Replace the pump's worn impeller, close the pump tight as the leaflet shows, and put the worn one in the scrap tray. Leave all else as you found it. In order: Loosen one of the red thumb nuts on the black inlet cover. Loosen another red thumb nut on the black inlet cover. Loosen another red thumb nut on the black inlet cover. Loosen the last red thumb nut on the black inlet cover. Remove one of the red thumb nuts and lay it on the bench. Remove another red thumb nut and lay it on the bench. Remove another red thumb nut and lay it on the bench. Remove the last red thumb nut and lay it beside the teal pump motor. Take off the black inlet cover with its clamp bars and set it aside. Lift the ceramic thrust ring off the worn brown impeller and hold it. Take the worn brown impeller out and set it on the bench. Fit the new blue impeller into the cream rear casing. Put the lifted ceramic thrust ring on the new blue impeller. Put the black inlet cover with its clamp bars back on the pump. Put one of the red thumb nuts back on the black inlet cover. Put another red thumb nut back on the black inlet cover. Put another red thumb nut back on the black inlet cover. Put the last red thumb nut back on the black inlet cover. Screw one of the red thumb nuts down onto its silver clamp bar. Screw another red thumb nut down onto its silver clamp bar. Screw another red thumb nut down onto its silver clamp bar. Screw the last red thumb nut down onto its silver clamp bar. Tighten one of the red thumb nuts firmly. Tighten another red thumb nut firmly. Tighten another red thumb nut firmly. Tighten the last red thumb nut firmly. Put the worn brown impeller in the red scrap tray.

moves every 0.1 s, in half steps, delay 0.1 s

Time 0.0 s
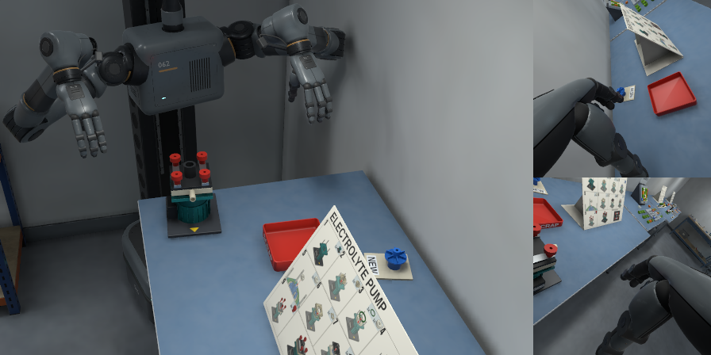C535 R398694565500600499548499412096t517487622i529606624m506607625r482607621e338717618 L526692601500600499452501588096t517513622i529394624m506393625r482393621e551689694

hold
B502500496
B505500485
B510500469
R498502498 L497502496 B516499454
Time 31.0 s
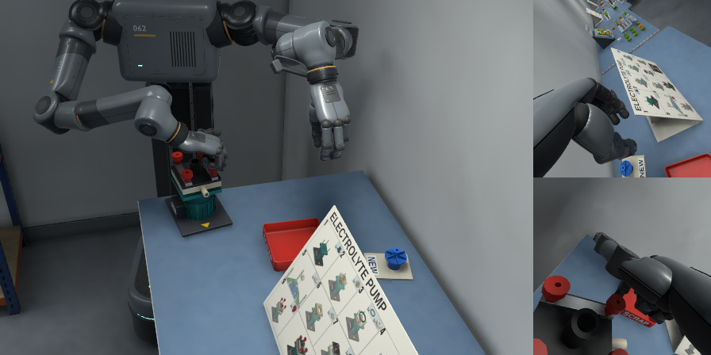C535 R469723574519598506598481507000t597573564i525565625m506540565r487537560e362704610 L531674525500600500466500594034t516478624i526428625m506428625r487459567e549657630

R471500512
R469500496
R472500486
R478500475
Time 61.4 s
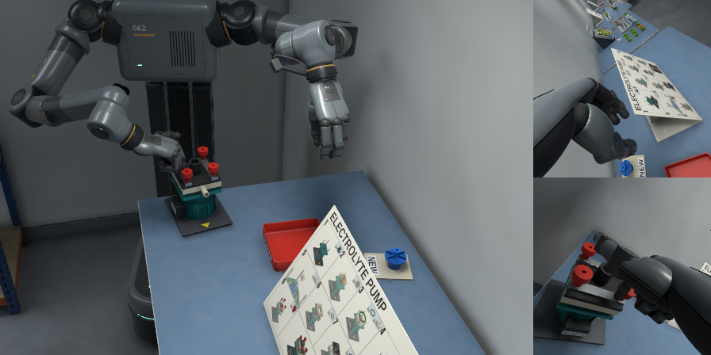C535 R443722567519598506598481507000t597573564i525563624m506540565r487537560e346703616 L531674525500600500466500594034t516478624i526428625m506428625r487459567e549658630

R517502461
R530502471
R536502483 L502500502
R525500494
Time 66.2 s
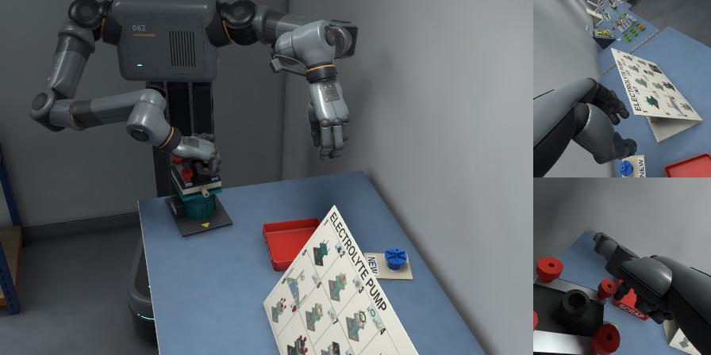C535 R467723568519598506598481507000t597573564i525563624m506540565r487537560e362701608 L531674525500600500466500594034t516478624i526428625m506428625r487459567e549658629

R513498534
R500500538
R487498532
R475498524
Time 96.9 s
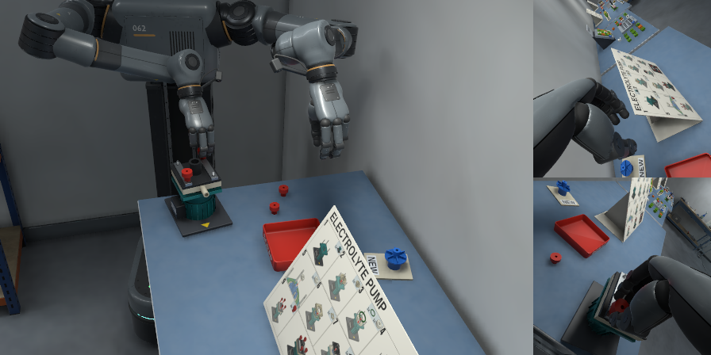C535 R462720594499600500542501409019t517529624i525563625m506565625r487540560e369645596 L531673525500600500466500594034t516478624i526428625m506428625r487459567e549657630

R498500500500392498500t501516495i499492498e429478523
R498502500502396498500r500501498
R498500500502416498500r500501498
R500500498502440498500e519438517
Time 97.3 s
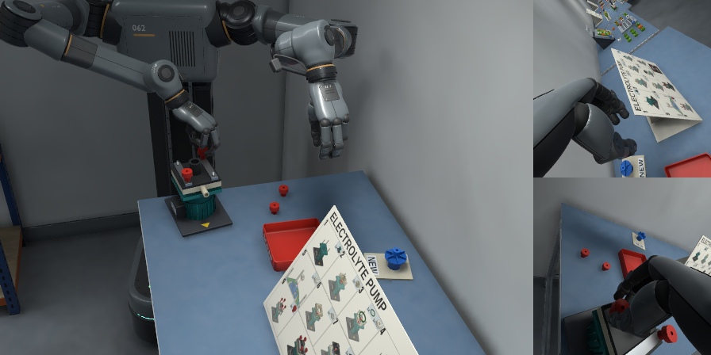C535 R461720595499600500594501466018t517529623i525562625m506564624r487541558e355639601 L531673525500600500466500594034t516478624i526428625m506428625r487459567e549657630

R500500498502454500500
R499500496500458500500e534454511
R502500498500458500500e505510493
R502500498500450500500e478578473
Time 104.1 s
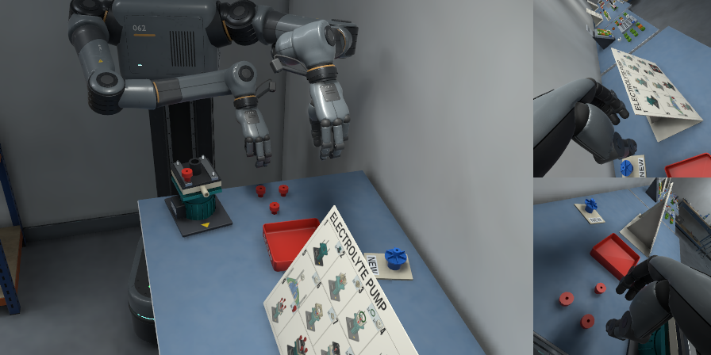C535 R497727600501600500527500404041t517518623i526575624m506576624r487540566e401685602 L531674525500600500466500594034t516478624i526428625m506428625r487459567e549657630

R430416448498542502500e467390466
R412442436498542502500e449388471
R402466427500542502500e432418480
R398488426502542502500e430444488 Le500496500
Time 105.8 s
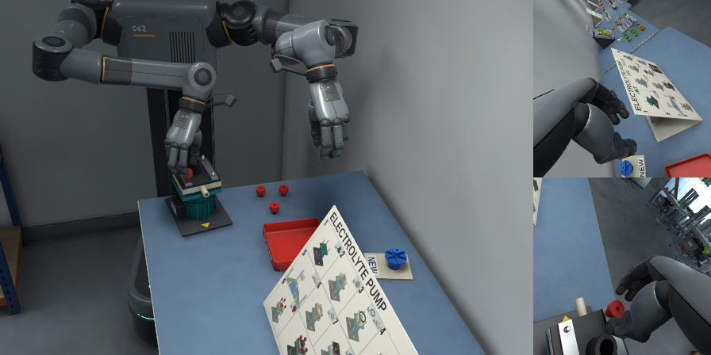C535 R454717568500600500458500409035t517521623i526572624m506573624r487540566e374659594 L531674525500600500466500594034t516478624i526428625m506428625r487459567e549657630

R500512500t500503500i500496500m500496500
R500504500t500504500i500496500m500496500
Rt500504500i500496500m500496500
Rt500504500i500496500m500496500
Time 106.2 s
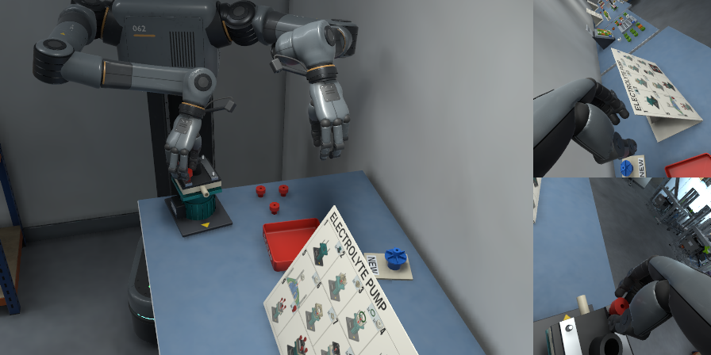C535 R454720568500600500458500409026t517525624i525568624m506568624r487540566e374660594 L531674525500600500466500594034t516478624i526428625m506428625r487459567e549657630

Rt500504500i500496500m500496500
Rt500499500i500501500m500501500
Rt500506498i500498499m500498499r500500499
Rt501512497i500495499m500495498r500500497
R500500500500498500500t501517495i499492498m500492497
R500500500500482500500t501515496r500500497
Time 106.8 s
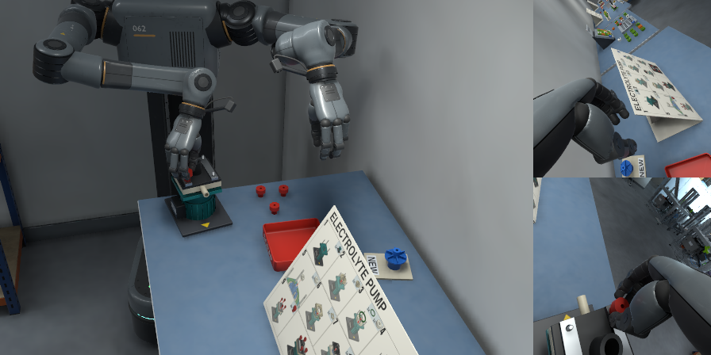C535 R454720568500600500458500409020t517529623i525565624m506566624r487540564e374660594 L531674525500600500466500594034t516478624i526428625m506428625r487459567e549657630

R500500500500460498500t501515496i499492498m500492497r500500497
R498500500500430498500e436480507
R498500500500402498500r500500497
R498502500502388498500t502516495r500500497
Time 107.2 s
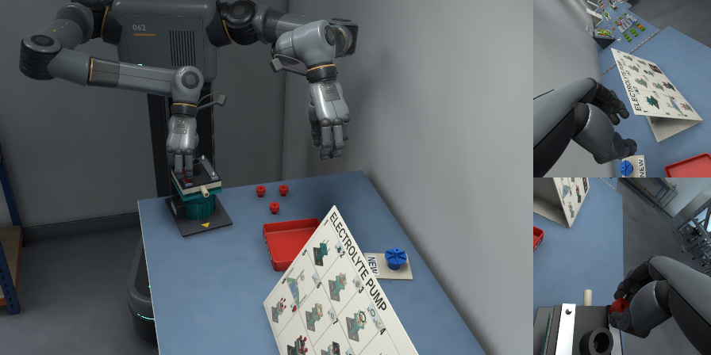C535 R454720568500600500497500400019t517529623i525563624m506565624r487540561e366658595 L531673525500600500466500594034t516478624i526428625m506428625r487459567e549657630

R498502500502384498500e417484528
R498502500500392498500r500501498
R500500500500406498500e460466520
R500502500502416500500e486448512
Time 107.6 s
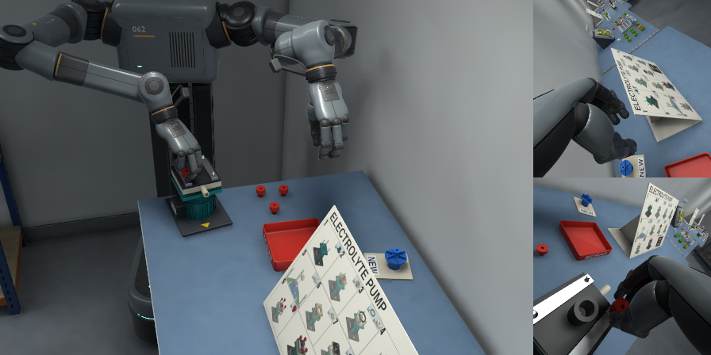C535 R453720569500600500571500430018t517529623i525563624m506565624r487541558e349654600 L531673525500600500466500594034t516478624i526428625m506428625r487459567e549658630

R498502500502424500500m500493498r500501499
R500502498502430498500
R500502498502434498500
R500502498502432500500e518522487
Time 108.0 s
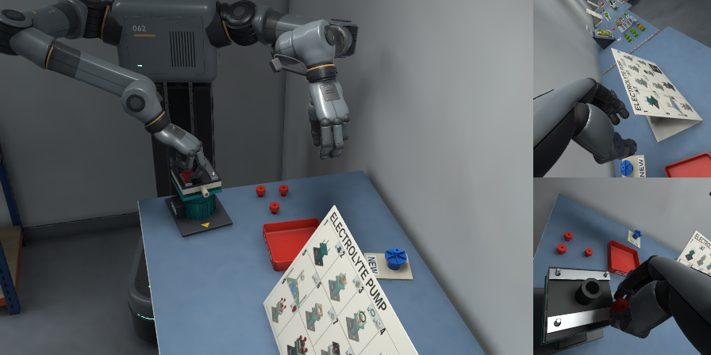C535 R453720569500600499598500479018t518529623i525563624m506565624r487542557e349645602 L531673525500600500466500594034t516478624i526428625m506428625r487459567e549657630

R500500498502424500500
R502500500502418500500
R502502500502408500500e557554477
R502500500502396500500
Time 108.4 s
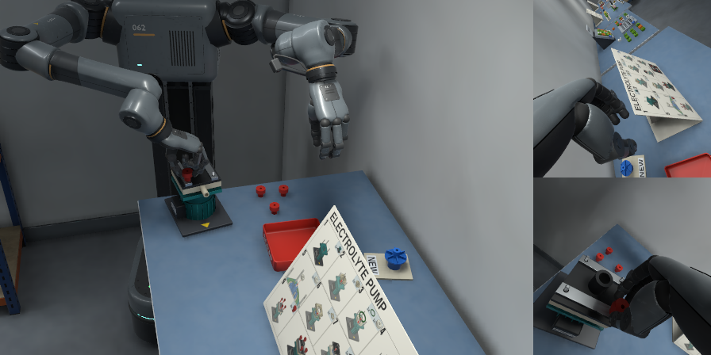C535 R453720568500600499593500536018t518529623i525563624m506565624r487542557e353654598 L531673525500600500466500594034t516478624i526428625m506428625r487459567e549657630

R502500500502386500500
R502500500502382500500e615524487
R502498500500382500500
R504494499500384502500e620496507
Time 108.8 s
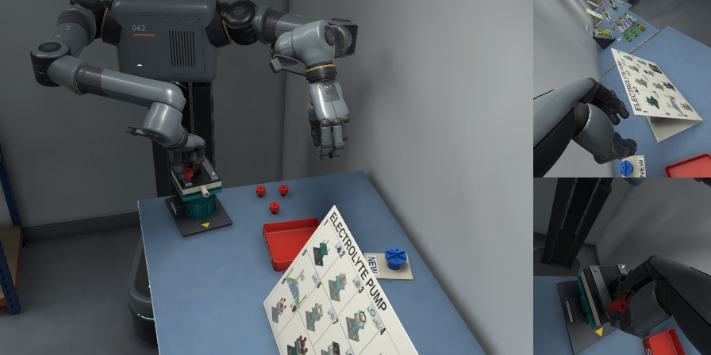C535 R452720568501600500534500594018t518530623i525563624m506565624r487542557e373662594 L531674525500600500466500594034t516478624i526428625m506428625r487459567e549657630

R502494502500410502500e590484509
R502496502500456502500
Rt500515496m500492497r500501499
hold
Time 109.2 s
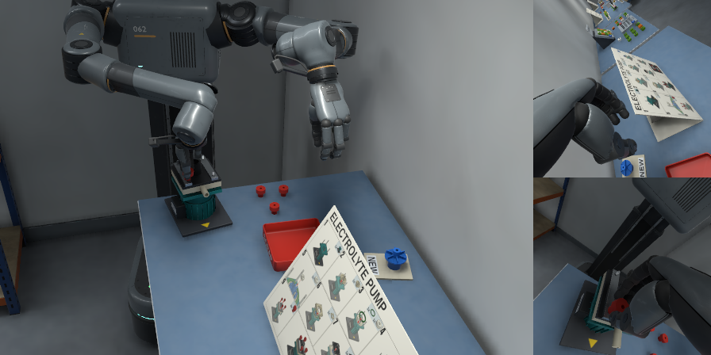C535 R453720568501600500483500599018t518530623i525563624m506565625r486542557e391660595 L531674525500600500466500594034t516478624i526428625m506428625r487459567e549657630

hold
R500486502
R500472500500504502500
R496460486500534502500
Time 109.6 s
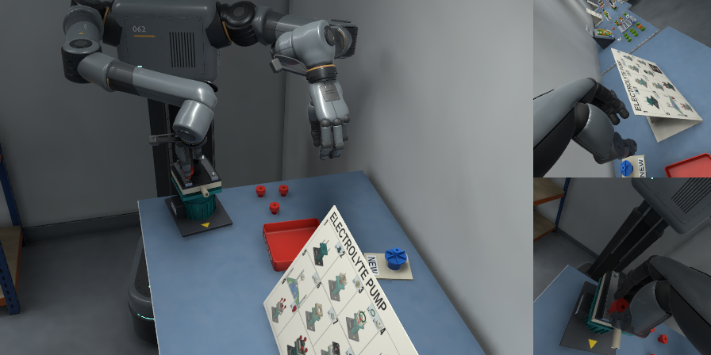C535 R453718568500600500484500599018t517530623i525563624m506565625r486543556e391660595 L531674525500600500466500594034t516478624i526428625m506428625r487459567e549657630

R487458470498568500500e450478493
R474468447500590500500e432480494
R467484430500600500500e430488494
R469514424500602500500e427504499
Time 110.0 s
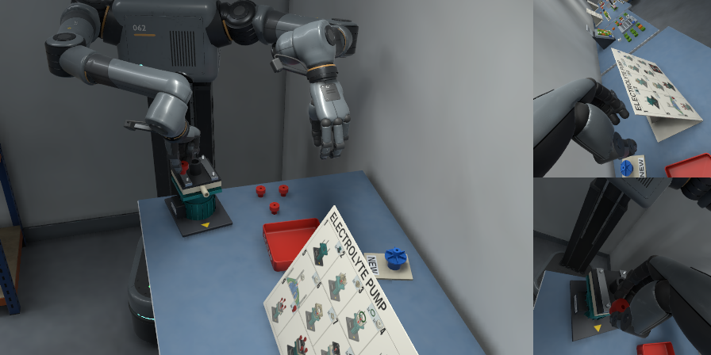C535 R448710557500600500544500590018t516530623i525563624m506565625r486543556e379655594 L531673525500600500466500594034t516478624i526428625m506428625r487459567e549657630

R471542427500602500500e422516503
R477572443500602500500e420518506
R482598460500598500500e425518511
R487612478498588500500e437518511
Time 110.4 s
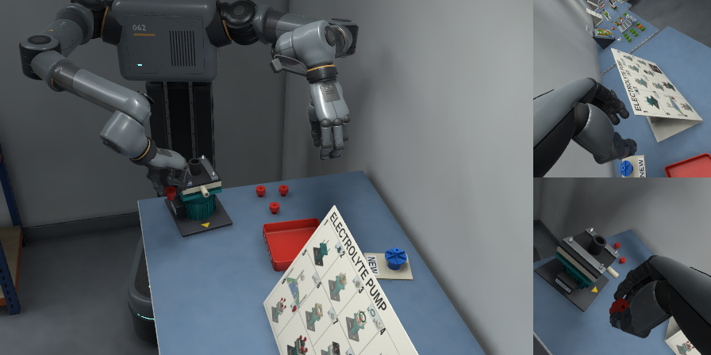C535 R444721545499600501590501543018t516530623i525563624m506565625r486543556e367658595 L531674525500600500466500594034t516478624i526428625m506428625r487459567e549657630

R492614487498574500500e457522510
R497604494498554498500e481520505
R498594498498536498500e500518500
R498578500498520500500e506528499
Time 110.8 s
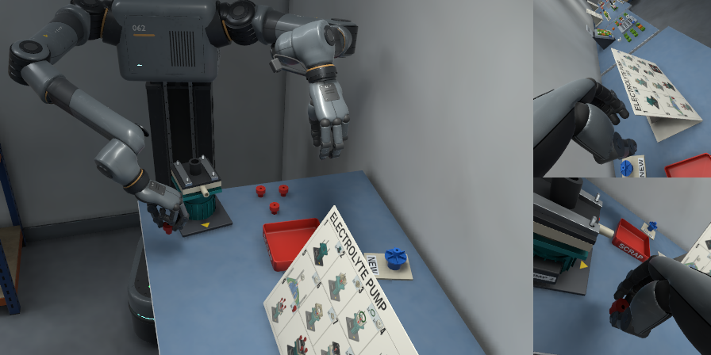C535 R442744543500600501600500495018t516530623i525563624m506565625r486543556e358662596 L531674525500600500466500594034t516478624i526428625m506428625r487459567e549657630

R500560500e508530501
R500544502e508526501
R498526502e504512501
R500512502t503515496i500494498m500491496
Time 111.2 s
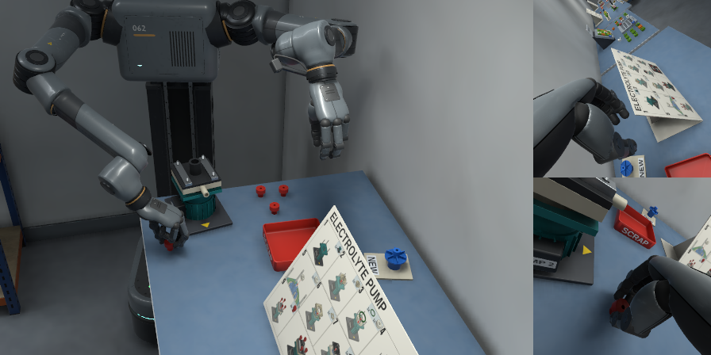C535 R442757542499600500599501489018t516530623i525563624m506565625r486543556e360669596 L531674525500600500466500594034t516478624i526428625m506428625r487459567e549657630

hold
R500500500
hold
hold
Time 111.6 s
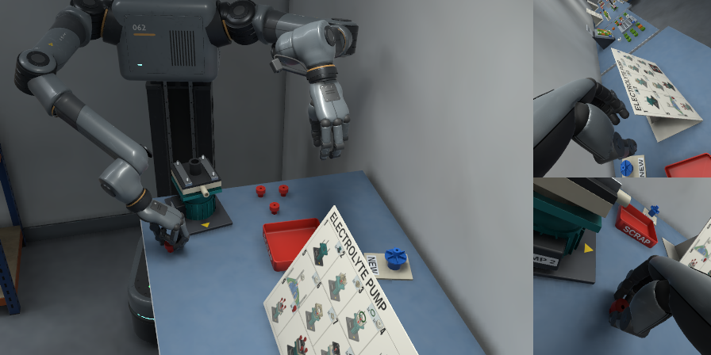C535 R442757542499600500599500490018t518529623i525563624m506565624r486543556e361669596 L531674525500600500466500594034t516478624i526428625m506428625r487459567e549657630

R500504500
R500508500
R500508502
R498510500
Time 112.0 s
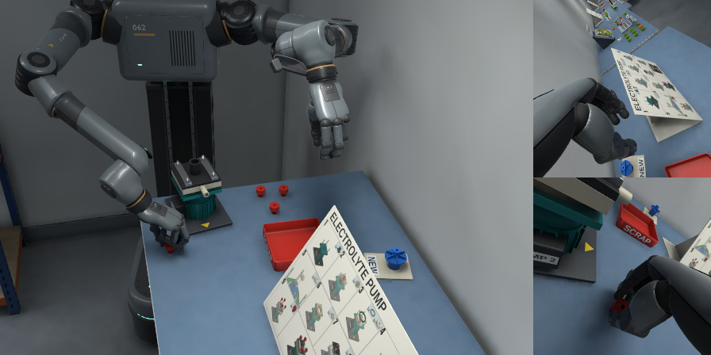C535 R443758542500600500599500490018t518529623i525563624m506564624r486543556e361669596 L531673525500600500466500594034t516478624i526428625m506428625r487459567e549657630

R500500500
Rt500515495
hold
hold
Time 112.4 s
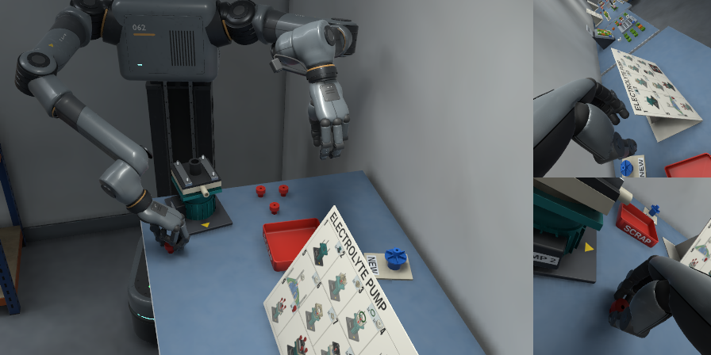C535 R443758542500600500599500489018t518529623i525563624m506564624r486543556e361669596 L531674525500600500466500594034t516478624i526428625m506428625r487459567e549657630

R498500500
hold
Re494510503
Re487528508
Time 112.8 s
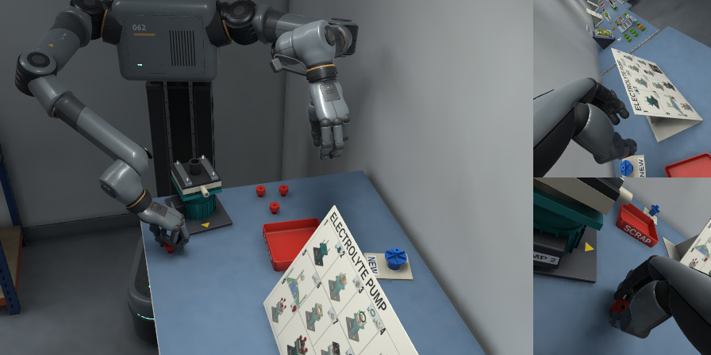C535 R442758542499600500599500490018t517529623i525563624m506565624r486543556e361669596 L531673525500600500466500594034t516478624i526428625m506428625r487459567e549657630

Re482542513
R500500502e484550514
Re488554516
R500498500500500498500e492542513
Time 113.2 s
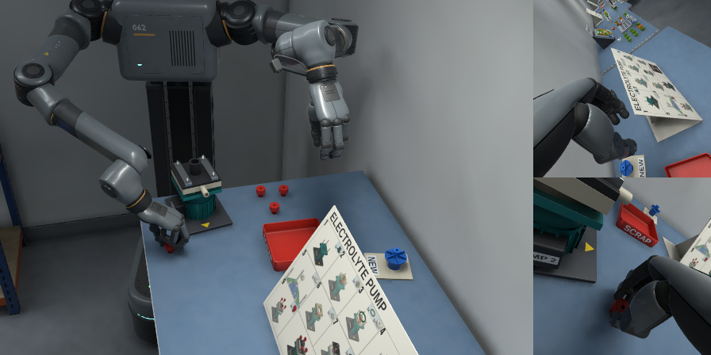C535 R442758543499600500599501489018t517529623i525563624m506565624r486543556e358678599 L531674525500600500466500594034t516478624i526428625m506428625r487459567e549657630

Re493520509
hold
hold
R500500500500498500500t500508498i500497499m500495498
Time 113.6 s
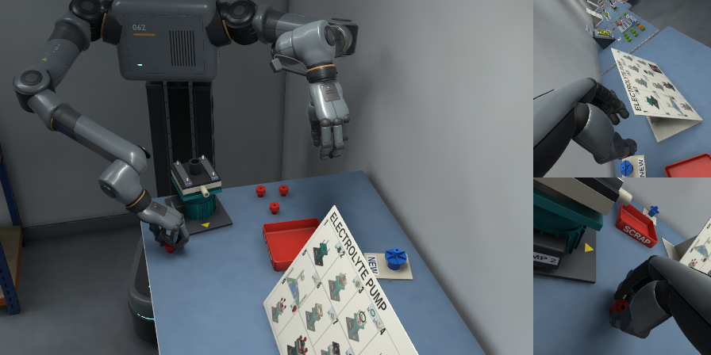C535 R442758543500600500599500489018t517529623i525563624m506565624r486543556e356683601 L531674525500600500466500594034t516478624i526428625m506428625r487459567e549657630

R500500500500496500500t500501500i500499500m500499500
R500500500500494500500t500499500i500501500m500501500
R500500500500494500500t500499500i500502500m500502500
R502498500500496500500t500499500i500503500m500502500
